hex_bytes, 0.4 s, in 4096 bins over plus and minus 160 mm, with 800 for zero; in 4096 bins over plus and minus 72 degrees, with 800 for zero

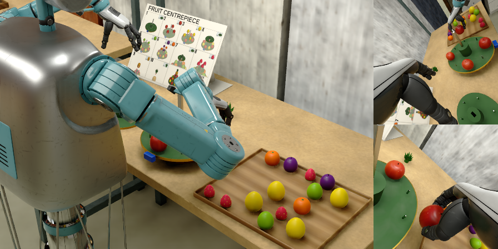R 68 902 1502, 0 100 0, 79 0 62, 47, tips 15 16 124, 21 77 125, 4 77 125. L -239 755 1813, 0 100 0, -98 0 19, 96, tips 15 12 123, 21 -106 124, 4 -106 125. Base. Camera 1897, -1 51 86, 100 2 0

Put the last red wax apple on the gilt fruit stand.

9B97C69438007FE7F2AAC800800800800800800800800800800800800800800800000800800800800800800800800800800800800
